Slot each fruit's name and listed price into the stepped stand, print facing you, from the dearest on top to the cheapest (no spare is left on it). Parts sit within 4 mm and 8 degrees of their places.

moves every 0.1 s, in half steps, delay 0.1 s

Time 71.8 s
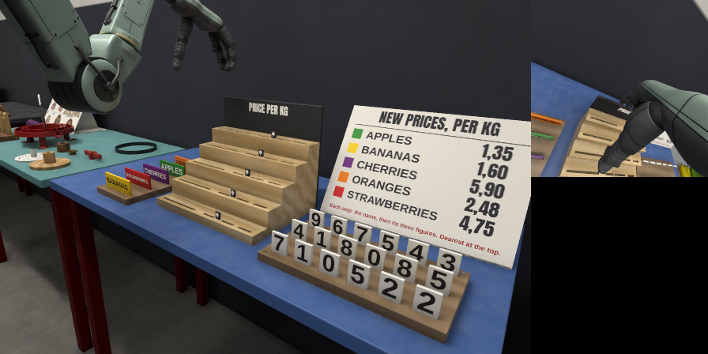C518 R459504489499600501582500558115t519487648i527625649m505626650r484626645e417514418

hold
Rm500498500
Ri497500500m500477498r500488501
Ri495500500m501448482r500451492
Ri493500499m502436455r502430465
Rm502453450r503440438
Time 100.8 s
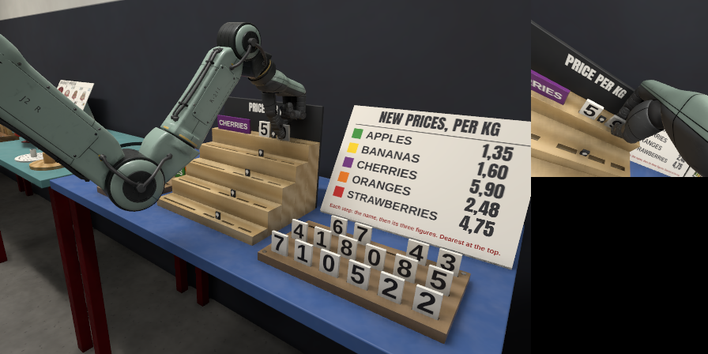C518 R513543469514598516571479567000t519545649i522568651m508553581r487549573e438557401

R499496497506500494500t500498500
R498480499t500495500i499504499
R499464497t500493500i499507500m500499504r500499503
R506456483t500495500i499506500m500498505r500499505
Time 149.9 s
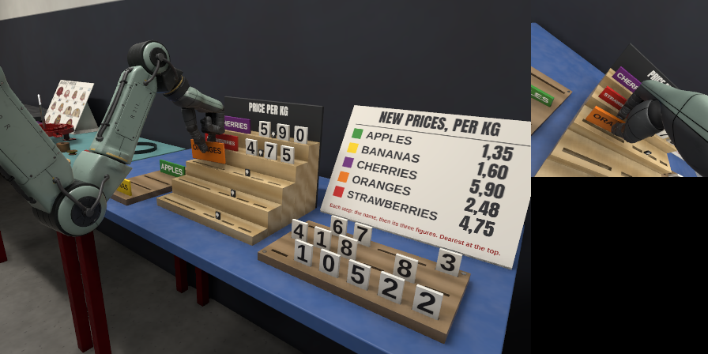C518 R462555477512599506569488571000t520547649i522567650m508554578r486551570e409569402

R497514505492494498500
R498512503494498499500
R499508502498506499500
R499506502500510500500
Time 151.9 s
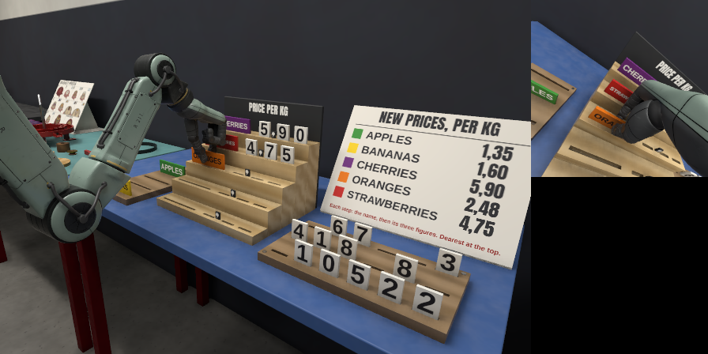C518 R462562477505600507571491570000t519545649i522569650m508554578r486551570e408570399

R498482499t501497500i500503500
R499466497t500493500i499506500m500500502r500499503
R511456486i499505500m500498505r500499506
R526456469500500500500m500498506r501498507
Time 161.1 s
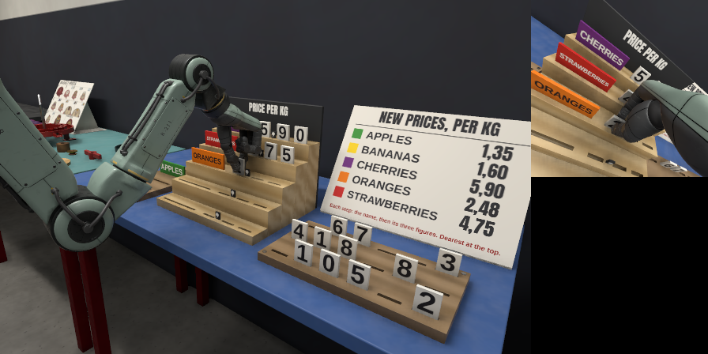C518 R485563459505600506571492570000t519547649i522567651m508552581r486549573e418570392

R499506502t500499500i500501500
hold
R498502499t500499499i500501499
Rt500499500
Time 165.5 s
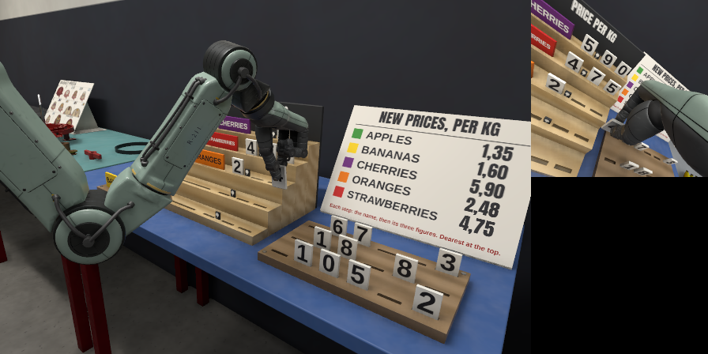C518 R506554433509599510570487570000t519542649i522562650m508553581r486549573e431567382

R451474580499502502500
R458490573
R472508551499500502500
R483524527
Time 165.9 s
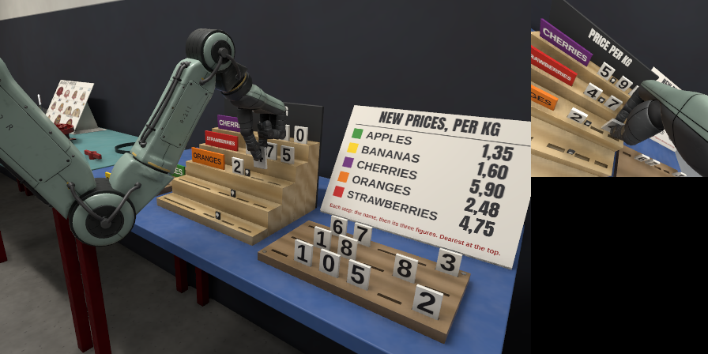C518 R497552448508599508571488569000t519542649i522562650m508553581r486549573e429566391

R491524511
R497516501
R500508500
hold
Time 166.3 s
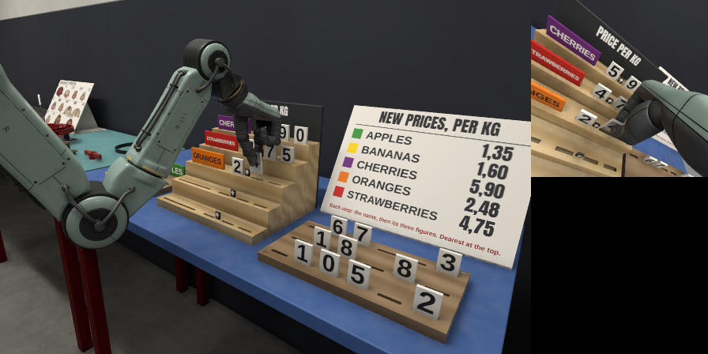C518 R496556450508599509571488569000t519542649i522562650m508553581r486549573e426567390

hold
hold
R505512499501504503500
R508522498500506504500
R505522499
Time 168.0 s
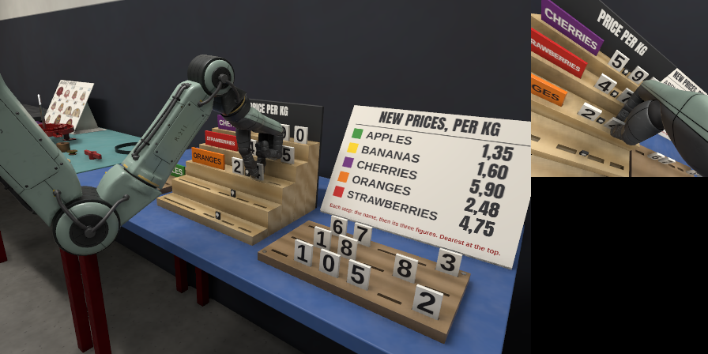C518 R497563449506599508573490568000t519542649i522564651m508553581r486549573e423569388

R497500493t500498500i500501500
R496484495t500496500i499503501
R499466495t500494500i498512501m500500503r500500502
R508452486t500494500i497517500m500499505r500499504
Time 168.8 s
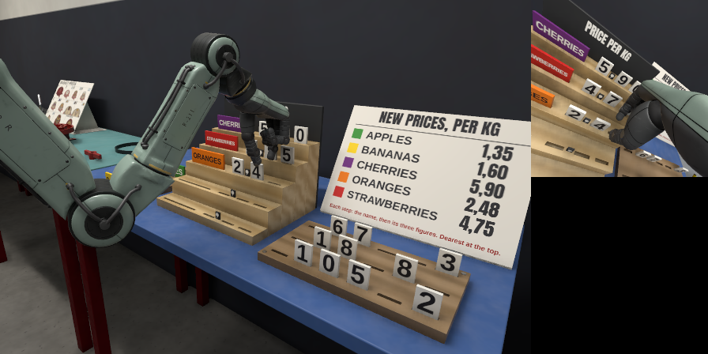C518 R503553441506599509572489568011t519535649i520578650m508552588r486548578e432565386

R560518424501498498500
R558528423501498498500i500498500
R559532426502498497500
R559538426502498497500
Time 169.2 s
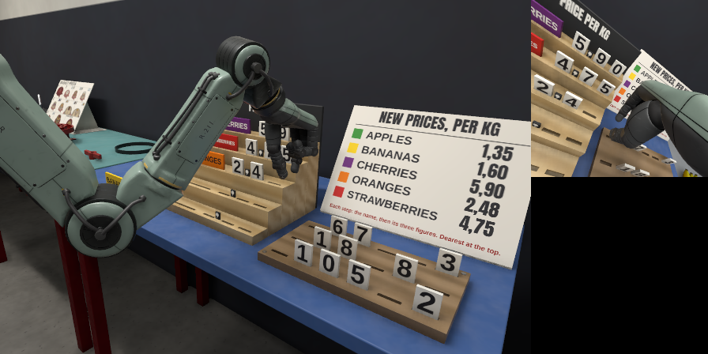C518 R515557426507599510571488569006t519538649i521575651m508552589r486548579e435565379

R557542425501498498500
R557544429499498497500
R557546434499498497500
R554548437501498498500
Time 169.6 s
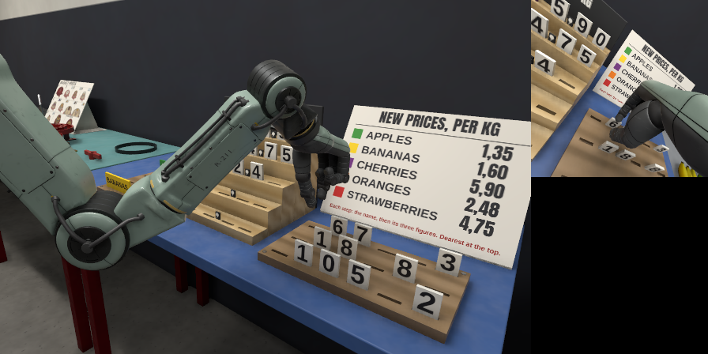C518 R530567408508599511569487571006t519538649i521574651m508552589r486548579e438564369

R550546441502498497500
R540542454
R526540469
R513534487
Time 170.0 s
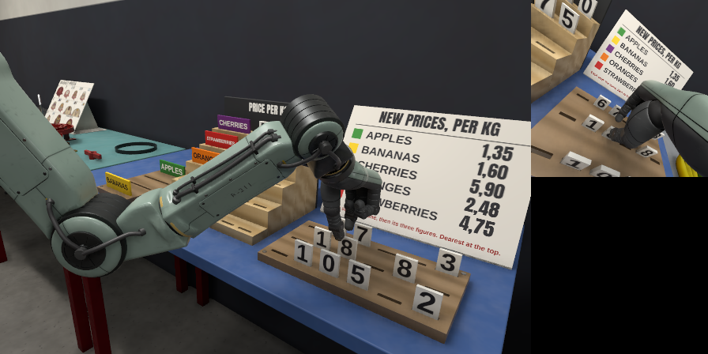C518 R540577396509599512568485572006t519538649i521574651m508552589r486548579e440563364

R504528498
R500514500
hold
hold
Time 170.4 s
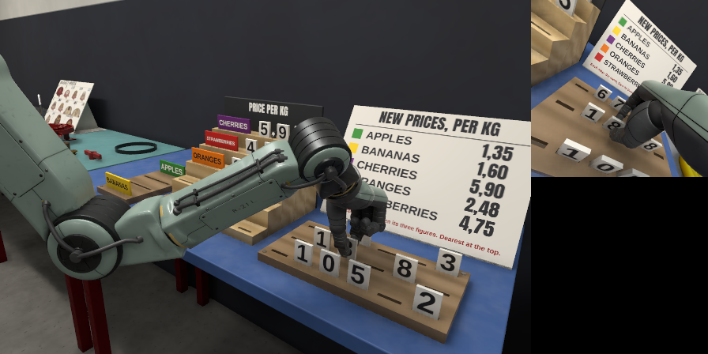C518 R541582395509599512568485571006t519538649i521574651m508552589r486548579e439564364

R500500500
Rt500502500i500497500
R498502499t500506500i501494500
Ri501494500
R497500501t500506500i501493500
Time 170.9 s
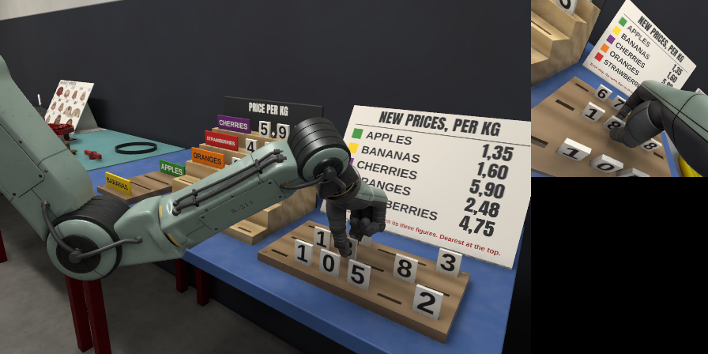C518 R541582395509599512568485571001t519541649i521570651m508552589r486548579e439564364

Rt500506500i501494500
Rt500505500i501494500
Rt501503499
Rt501505498i501493498m500500497r500500497
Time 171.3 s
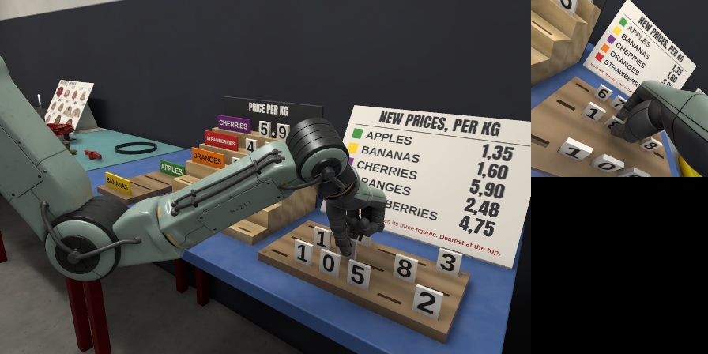C518 R541582395510599512568485571000t519545650i522566651m508552589r486548579e439564364

R500500500m500500496r500500496
R500490500i500494498
R500474500m500500496r500500497
R501452498
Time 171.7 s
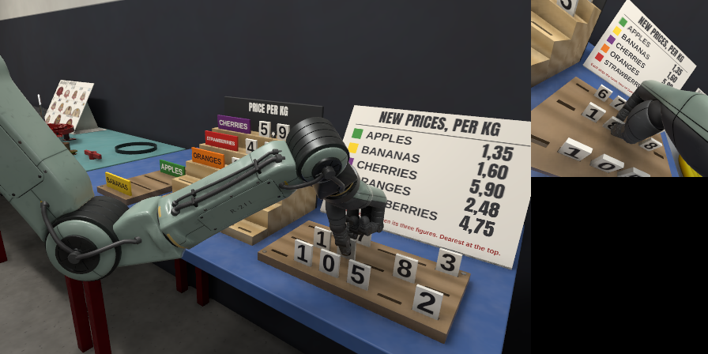C518 R541582395510599512568485571000t519544649i522565651m508552586r486549576e439564364

R500436500i501495498m500500497r500501497
R493426512
R481422528
R465432546499500502500
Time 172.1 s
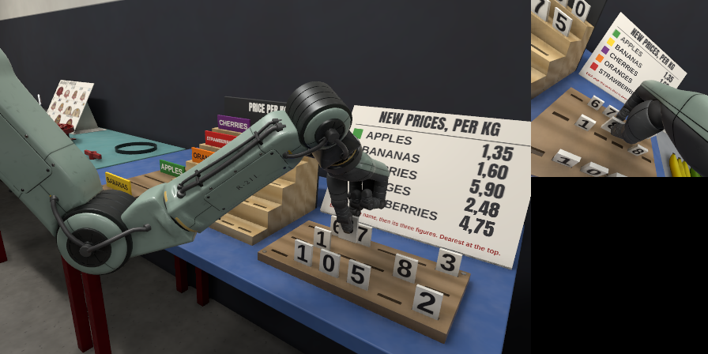C518 R540568396510599512568485571000t519545649i522566651m508552582r486549573e443561364

R454444564499502502500
R450452570499502502500
R450460575
R447470580499500502500
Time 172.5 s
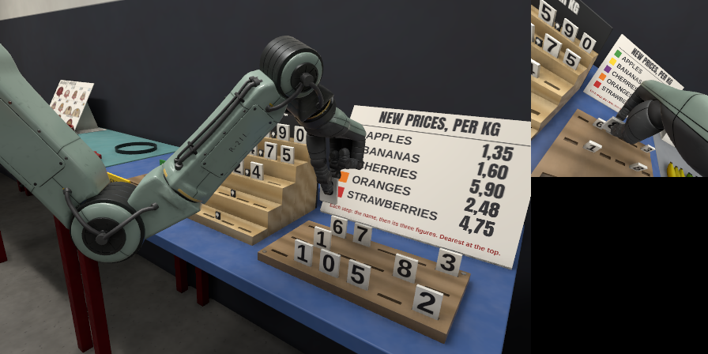C518 R529554411510599511569486571000t519545649i522566651m508552582r486549572e444561373

R445478583498502503500
R442484584
R440490580499502502500
R444500573
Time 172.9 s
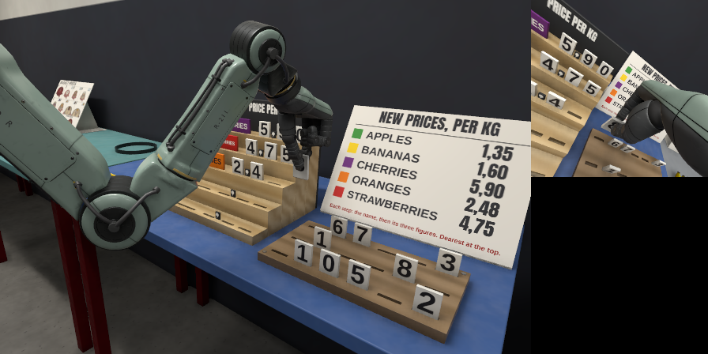C518 R517549429509599509571487570000t519545649i522566651m508552582r486549572e439562383

R453512565499500502500
R469522544
R484528523
R493524508502500501500
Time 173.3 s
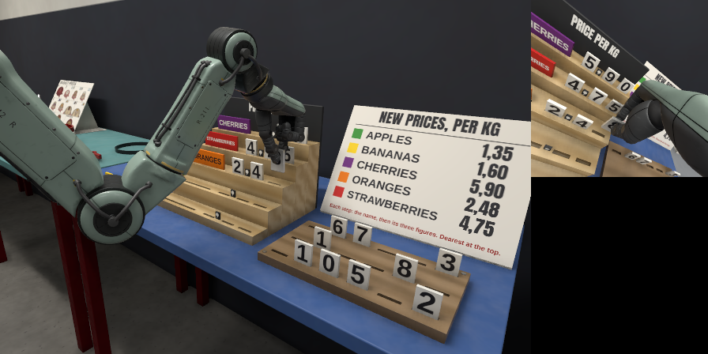C518 R508553441508599508571489569000t519545649i522566651m508552582r486549572e433564387

R497514501
R499506497
hold
R500500500
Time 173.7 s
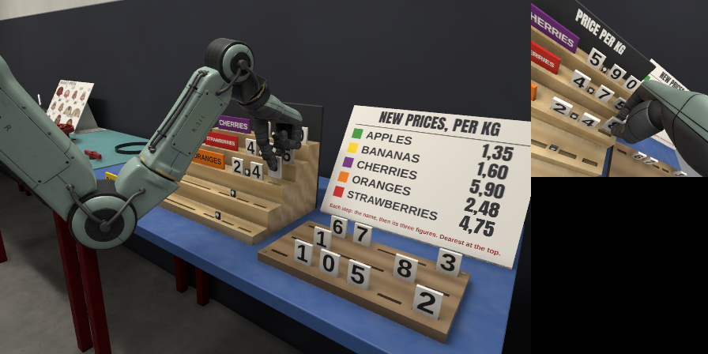C518 R507555442508599509571488569000t519545649i522566651m508552582r486549572e432565387

hold
R500502500
R500510500493500503500
R503518499489500507500
R503516499
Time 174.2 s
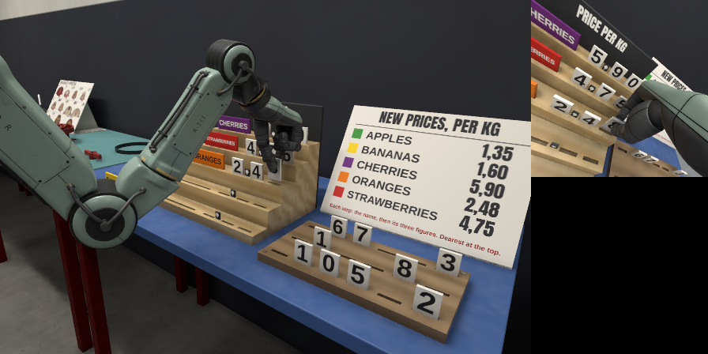C518 R507558441505600505571493570000t519545649i522566651m508552582r486549572e432565388

R500514500496500502500
R498516499
R498518499
R501514498
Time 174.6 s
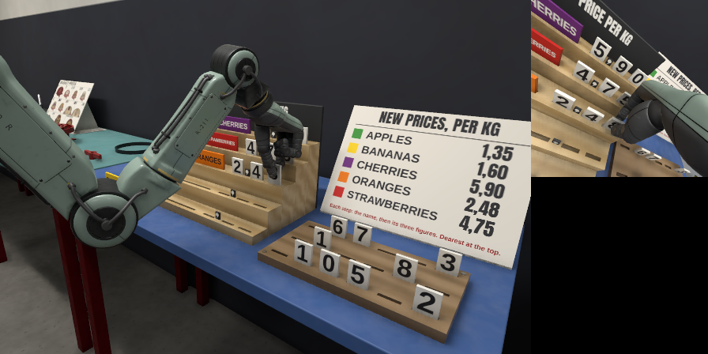C518 R507561441504600503571495570000t519545649i522566651m508552582r486549572e431565387

R501508498
hold
hold
hold
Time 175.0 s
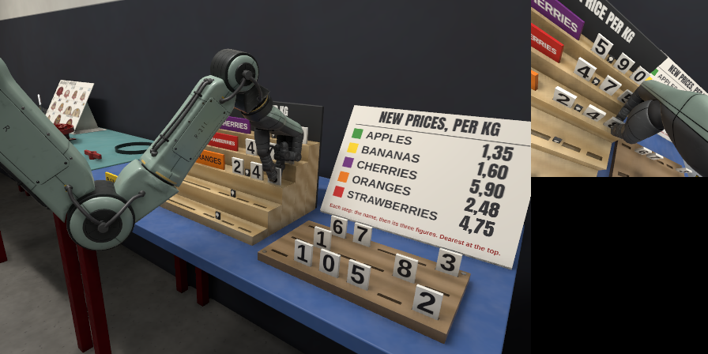C518 R507562441504600503571495570000t519545649i522566651m508552582r486549572e431566387

R500504500t500502499i500497499
Rt500499500i500500501
Ri500501500
R498504499t500499500
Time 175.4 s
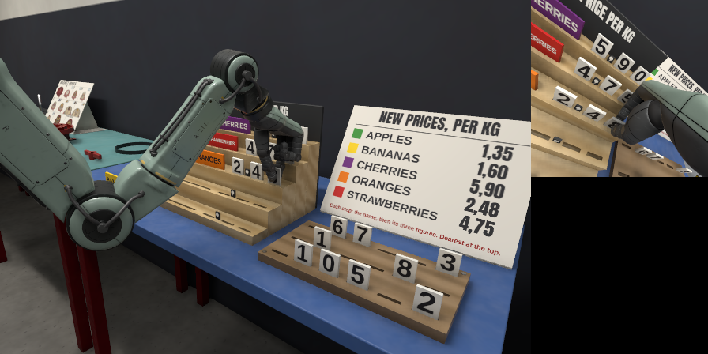C518 R507563441504600503571495570000t519544649i522567651m508552582r486549572e430566387

Rt500499500i500501499
R498496499t500498500
R497480501t500495500i499505500
R496464502t500494500i499508499m500500503r500499504
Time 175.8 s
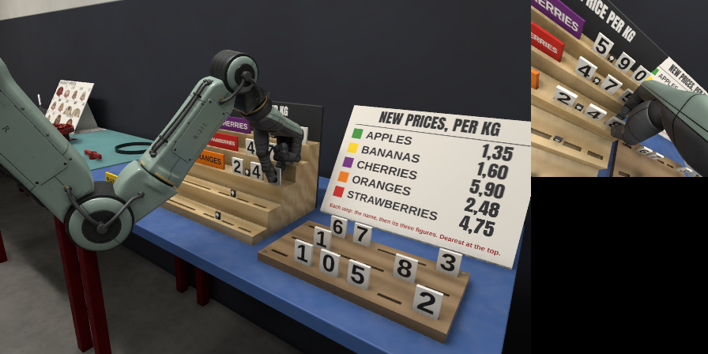C518 R507561441504600503571495570000t519542649i522569650m508552582r486549572e431566387

R483454508t500496500r500499505
R463452515503500499500i500503500r500499506
R435462522m500500503
R416476526501498498500r500500502
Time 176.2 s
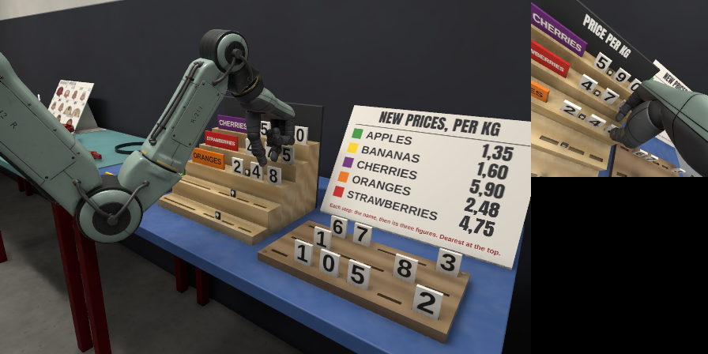C518 R499552444505600505571493570007t519538649i521575650m508552585r486548579e431564391

R410488532i500499500m500500503
R410496537m500500503r500500501
R407502537502498501500
R404508535503498499500
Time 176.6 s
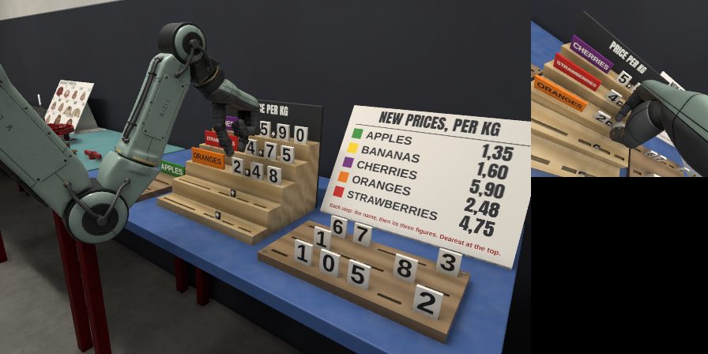C518 R478550452506600506571492570006t519538649i521574650m508552589r486548580e421568394

R402510534
R402512534502500501500
R407512535502498501500
R408514533503498499500
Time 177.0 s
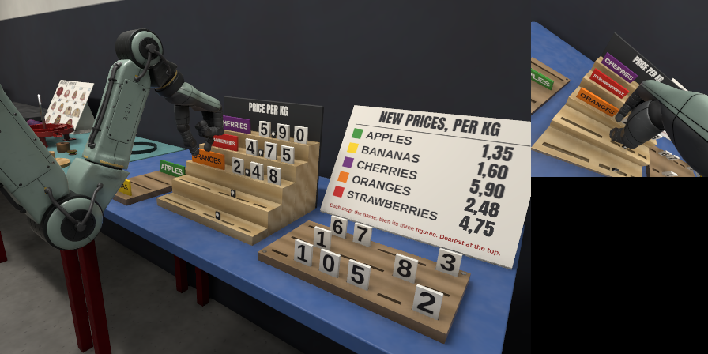C518 R457552459507599507570490571006t519538649i521574650m508552590r486548580e408572395

R410514532
R413516532
R413522532503498499500
R410526532
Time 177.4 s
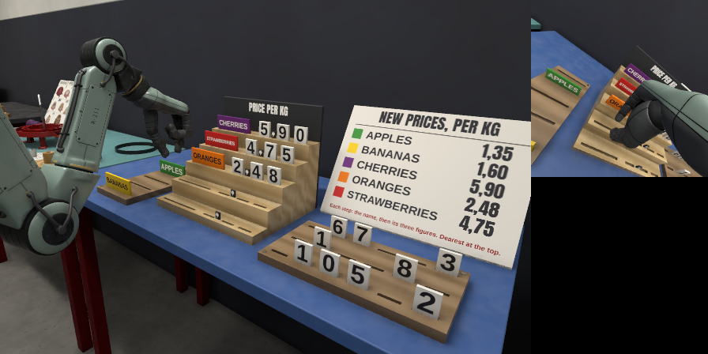C518 R437556467508599509570488571006t519538649i521574650m508552590r486548580e396575392

R408528533
R407530535503498499500
R407536535
R408540533
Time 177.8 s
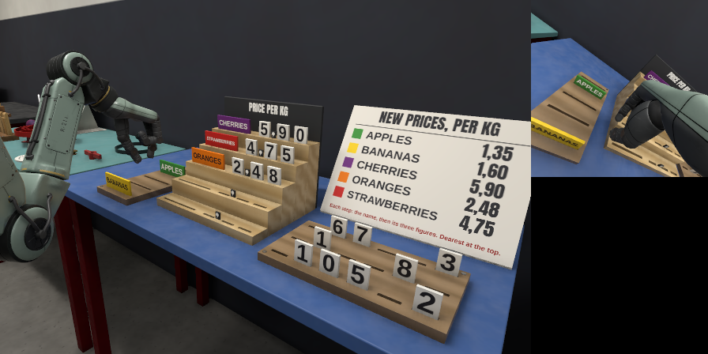C518 R416563474510599510569486571006t519538649i521574650m508552590r486548580e388576388

R416542531502498501500
R426544525503498499500
R445552518
R467556513
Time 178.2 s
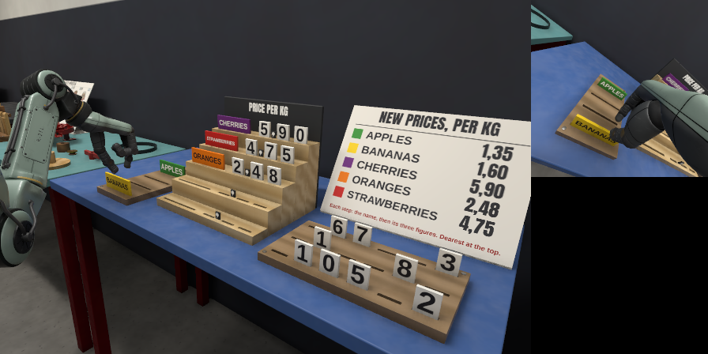C518 R401572480511599511569485571006t519538649i521574650m508552590r486548580e384577385

R486548508
R496534502
R500518500
hold
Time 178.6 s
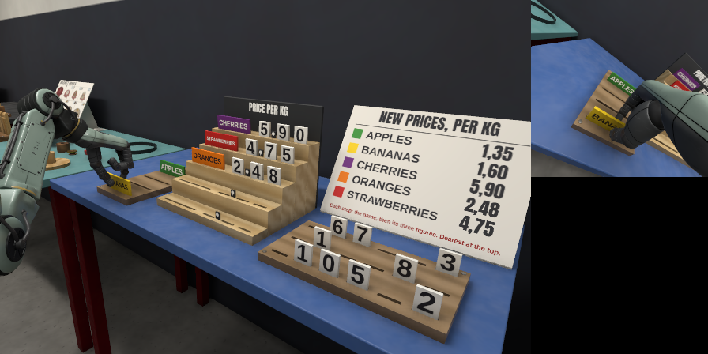C518 R398582481510599511568485571006t519538649i521574650m508552590r486548580e383578379

hold
hold
R500502500t500505500i500496500
R499504502t500506500i500495500
Rt500506500i500495500
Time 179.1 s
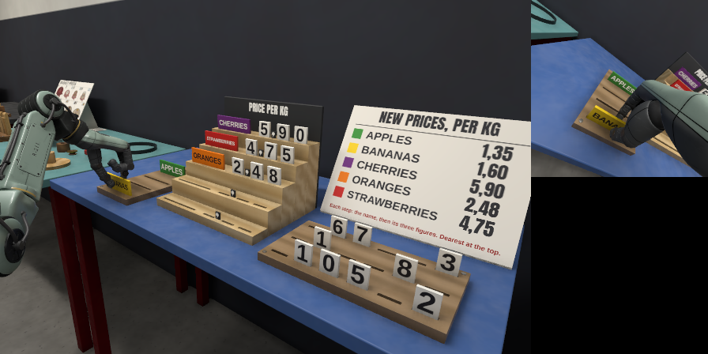C518 R398582481510599511568485571001t519541649i521571650m508552590r486548580e384578379

Rt500506500i500494500
Rt500505500i501495500
Rt500506500i501494500
Rt501503499i501496499
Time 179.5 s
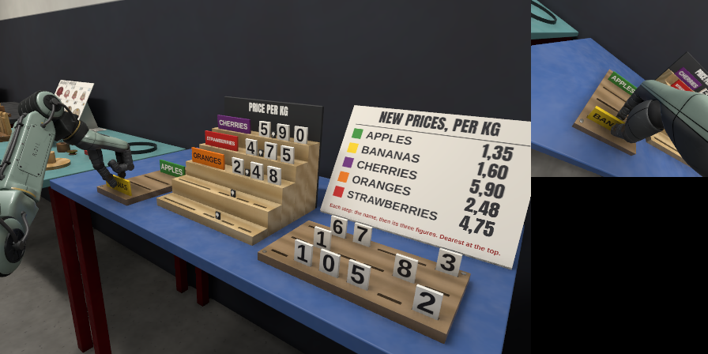C518 R398582481510599511568485571000t519546650i522568651m508552590r486548580e384578379

Rt501507497i501492497m500500497r500500497
R501490498m500499496r500500496
R501472498t500510497i501491497
R504450498t501509498m500500496r500500496
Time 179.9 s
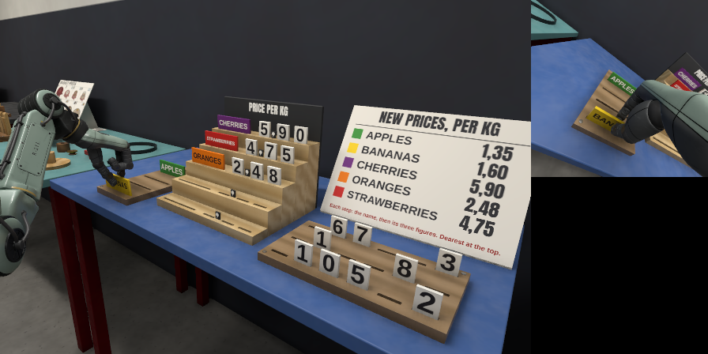C518 R398579481510599511568485571000t519546649i522566651m508551586r486548576e383578381

R511432497
R535426496m500500496r500500497
R562434491498500499500m500500496r500501497
R583448483496502500500
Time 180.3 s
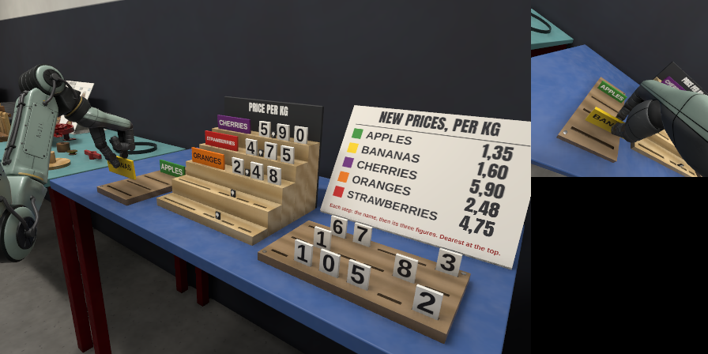C518 R405564480510599512568485572000t519546649i522566651m508552581r486549572e384576390

R595462474496502500500
R604476472497502498500m500501498r500501498
R605488473
R603494476497502498500
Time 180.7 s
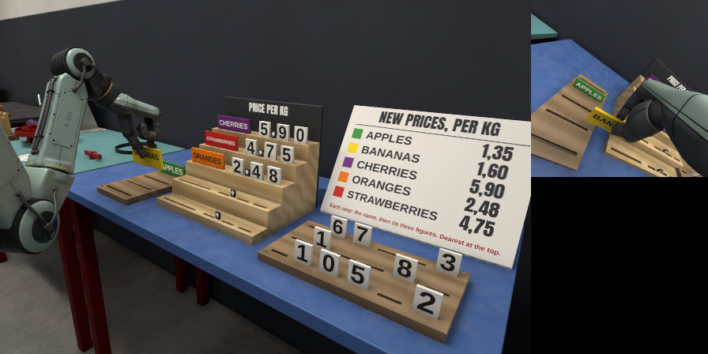C518 R428559474510599509569487571000t519546649i522566651m508553579r486550570e392575394

R600500479
R594510480497502498500
R585520479
R563524482
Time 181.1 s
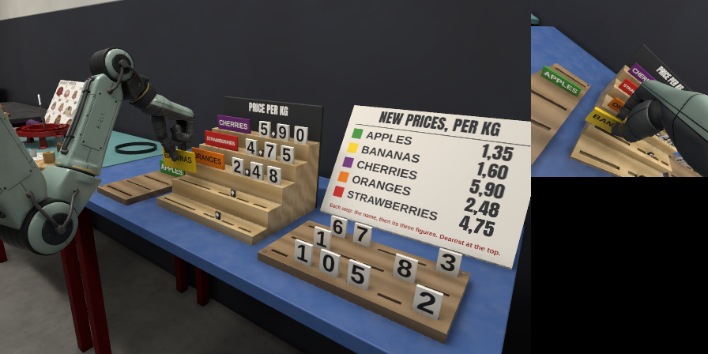C518 R449561469510599506570488571000t519546649i522566651m508553578r486550569e400574393

R537526485499500497500
R516522493
R502514501
hold
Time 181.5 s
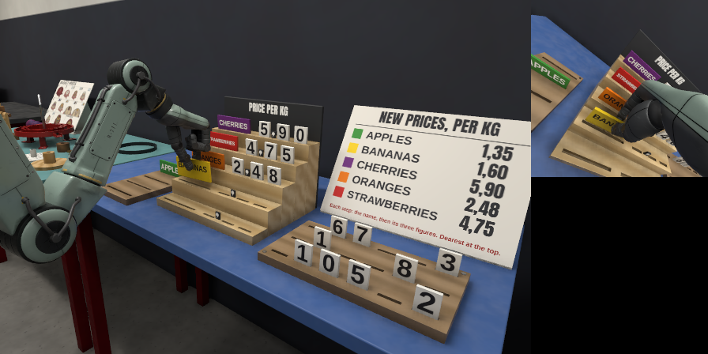C518 R454565467511599506569488571000t519546649i522566651m508553578r486550569e400575389

R498502499
hold
R500500500
hold
R499504502494498499500
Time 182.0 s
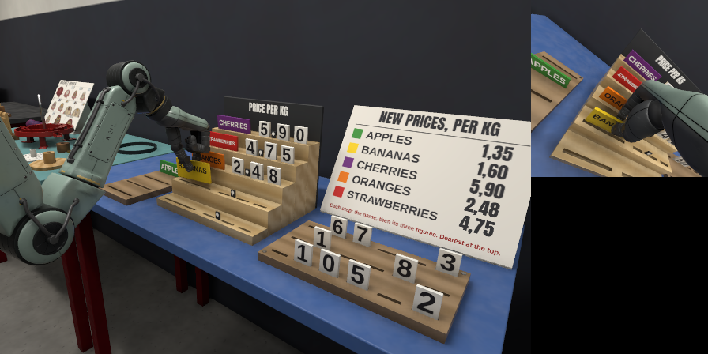C518 R454565467512599506569488571000t519546649i522566651m508553578r486550569e400575389

R497510501489496498500
R499510502492500498500
R499508502498508499500
R499506502500510500500
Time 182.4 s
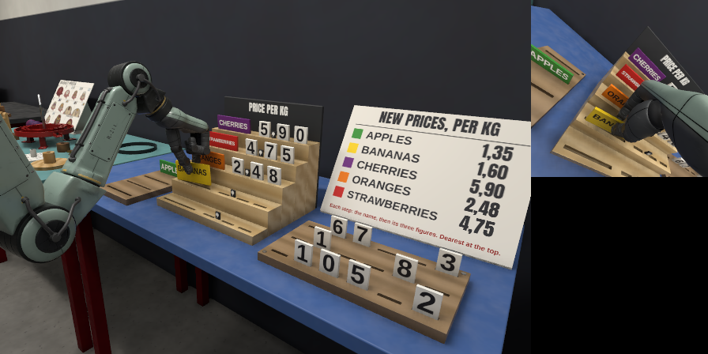C518 R454567467513599501569491572000t519546649i522566651m508553578r486550569e399575390

R500506500500508500500
R500506500502502501500
R500508500502496504500
R502512497506496506500
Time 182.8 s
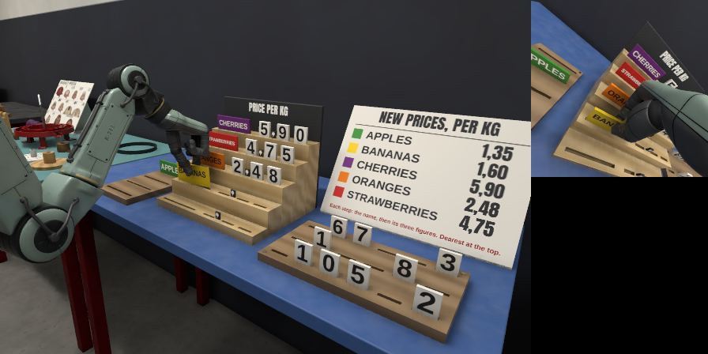C518 R454569468512599501572491569000t519546649i522566651m508553578r486550569e399575389

R503514495506498509500
R503510495505500508500
R501508498504500505500
hold
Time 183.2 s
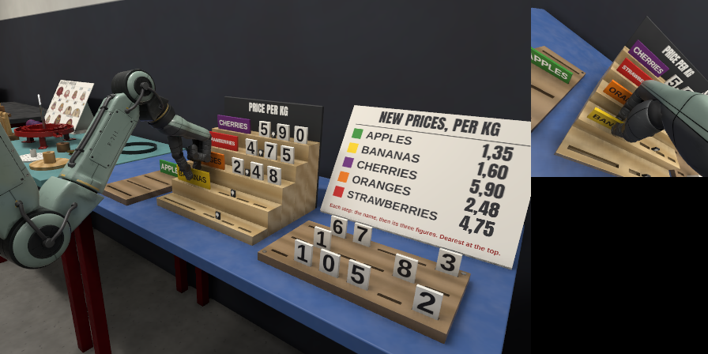C518 R454571467507600505572492569000t519546649i522566651m508553578r486550569e399576386

hold
R500504500t501507498i501493498r500501500
Rt500502499i500498499r500501500
Rt500499500i500501500r500499500
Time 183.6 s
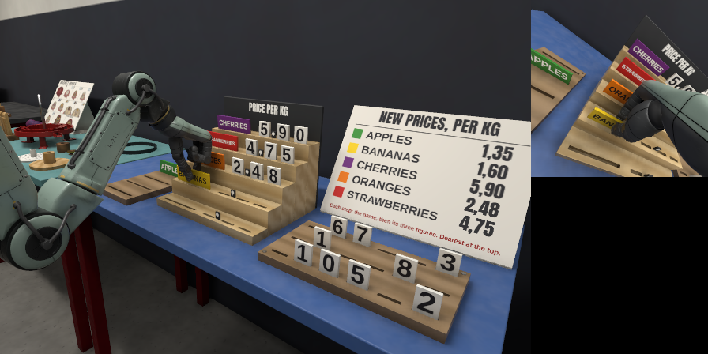C518 R454572467506600506572491569000t519546649i522567651m508553578r486551569e399576386

R498504499r500499500
Rt500499500i500501500
R498498499t500499500i500501500
R501482498t500497500i499503500
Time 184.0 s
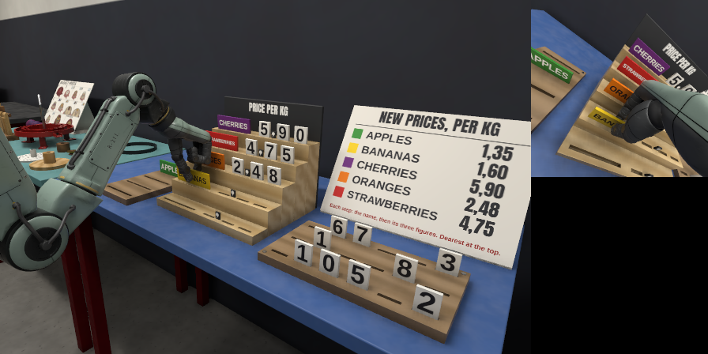C518 R454572467506600506572492569000t519545649i522568651m508553578r486550569e398576385

R504464498t500494500i499506499m500500502r500499503
R516452489t500494500i499506499r500499506
R533450476t501496500i500504500m500499508r500499507
R554462453500500500500i500501500r500500506
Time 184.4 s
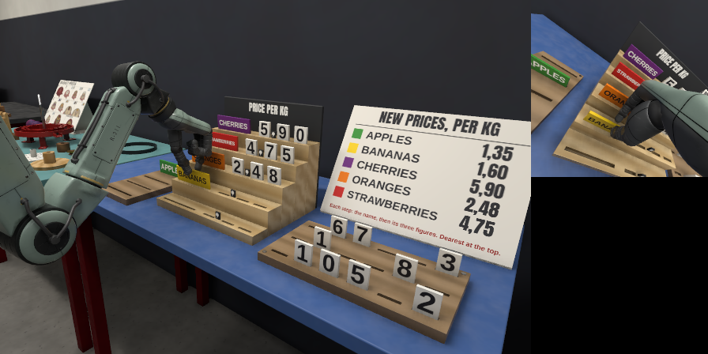C518 R456564465506600506571491569005t519539649i521574650m508553580r486549574e404574391

R569476437503498499500m500500506r500500504
R577492435
R581502437501500498500m499500503r500500502
R580508438501500498500m499500502
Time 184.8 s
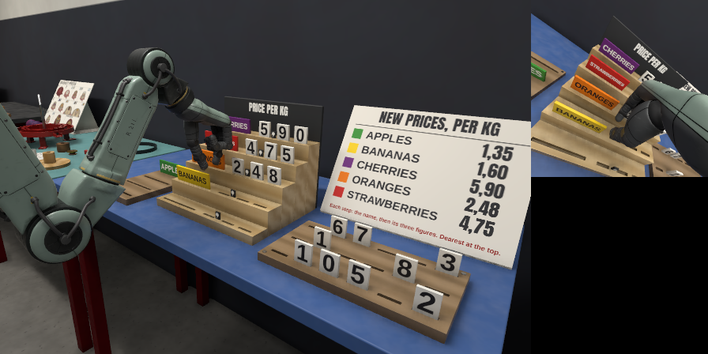C518 R472560452507600507571490570006t520538649i521574650m508552587r486549579e411573386

R577512439501498498500
R578514437
R579514436501500498500
R577518435502500497500
